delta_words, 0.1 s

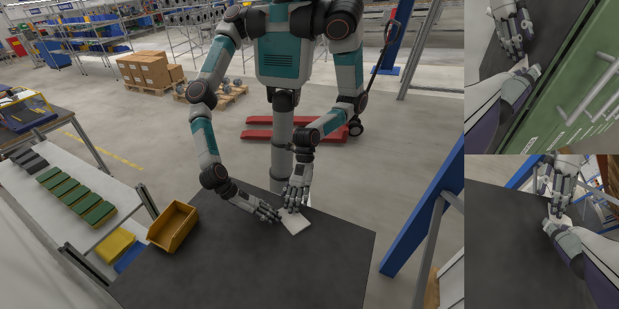R -16 672 467, -2 97 -23, 99 -1 -10, 26, tips 56 104 74, 27 141 92, 5 150 97, -17 141 93, -39 121 81. L 192 665 559, 31 95 -9, 63 -13 76, 30, tips 55 -104 74, 25 -145 86, 3 -153 92, -18 -142 93, -39 -121 80. Camera 1643, -7 62 78, 99 12 0

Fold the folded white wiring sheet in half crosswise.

R left 3 down 10 tipaway 0 close 1t500500500i500499500m500499501r500499500l500499500 L right 3 down 7 away 2 tipaway 2 tipright 2 close 15t500500500i503506508m503506508r500500500l500500500
